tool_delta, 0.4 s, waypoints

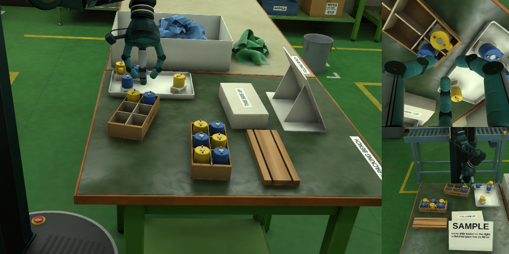R -95 491 1140, 4 100 2, -5 -2 100, 38, tips 0 -28 152, 24 14 152, -24 14 152. Base. Camera 586, 3 49 87, 100 -7 0

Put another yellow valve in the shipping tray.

R436560505494491523503t500499500i502502500m499501500
